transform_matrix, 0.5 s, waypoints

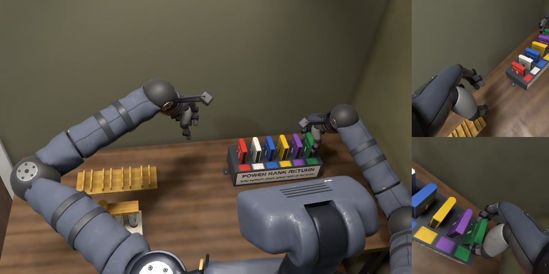R 688 -131 116, -1 -1 -100, 96 26 -1, 48, tips 15 14 124, 24 77 125, 6 78 125, -10 43 56, -22 42 51. L 542 234 263, -3 -19 -98, -100 6 2, 39, tips 15 -20 124, 23 -74 125, 6 -74 125, -10 -40 66, -21 -39 60. Camera -240 132 1039, 70 5 -72, 11 -99 4
right matrix: -0.263 0.965 -0.009 0.688 0.965 0.263 -0.008 -0.131 -0.005 -0.011 -1.000 0.116; gripper: 0.048; thumb: 0.015 0.014 0.124; index: 0.024 0.077 0.125; middle: 0.006 0.078 0.125; ring: -0.010 0.043 0.056; little: -0.022 0.042 0.051
left matrix: -0.060 -0.998 -0.033 0.542 -0.980 0.065 -0.186 0.234 0.188 0.021 -0.982 0.263; gripper: 0.039; thumb: 0.015 -0.020 0.124; index: 0.023 -0.074 0.125; middle: 0.006 -0.074 0.125; ring: -0.010 -0.040 0.066; little: -0.021 -0.039 0.060

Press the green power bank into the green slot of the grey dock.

right matrix: -0.264 0.964 -0.016 0.688 0.965 0.264 -0.010 -0.131 -0.005 -0.018 -1.000 0.120; gripper: 0.034; thumb: 0.017 0.035 0.121; index: 0.022 0.065 0.123; middle: 0.007 0.068 0.123; ring: -0.010 0.042 0.057
left matrix: -0.059 -0.998 -0.034 0.544 -0.980 0.064 -0.186 0.234 0.188 0.022 -0.982 0.261; index: 0.024 -0.074 0.125; ring: -0.010 -0.040 0.065; little: -0.022 -0.039 0.059
